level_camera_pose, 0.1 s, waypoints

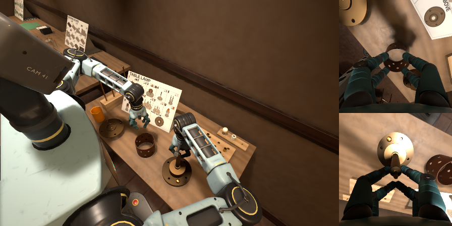R 67 672 382, 0 100 0, -94 -1 34, 15, tips 18 -15 130, 19 16 131, -19 5 127, -19 -5 126. L -147 667 545, 0 100 0, 95 0 33, 27, tips 19 22 131, 19 -21 131, -19 -21 131, -19 21 131. Base. Camera 857, 2 72 69, 100 -2 0
R517668345500600500406499534015t500500500i500500500m500500500r500500500 L463667386500600500595500533027t500500500i500500500m500500500r500500500 B500500500

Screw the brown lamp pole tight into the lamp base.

R519668344500600500427500568000t501518492i498469482m500484489r500517490 L463667386500600499595500533027
